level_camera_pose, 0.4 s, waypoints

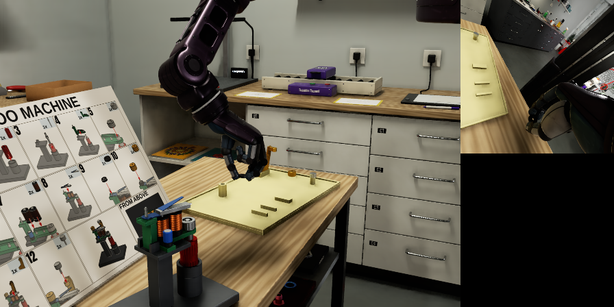R 21 273 849, 0 100 0, 100 0 0, 10, tips 13 27 104, 20 49 106, 6 50 104, -8 34 52, -18 34 47. Base. Camera 402, 0 27 96, 100 0 0
R505568462500600500600500500010t500500500i500500500m500500500r500500500l500500500 B500500500

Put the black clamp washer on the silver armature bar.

R497562447500600500595500470000t500504499i499496499m500498500r500501499l500500499
